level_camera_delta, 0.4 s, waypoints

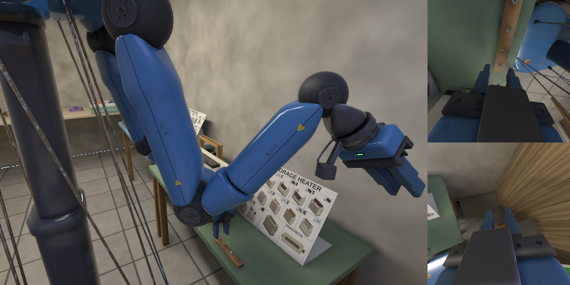R 338 200 353, 71 70 -11, 30 -44 -85, 27. L 33 655 762, 0 100 0, -86 0 -52, 39. Base. Camera 708, 0 32 95, 100 0 0

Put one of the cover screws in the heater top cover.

R500500500 L497506501500500500500 B500500500
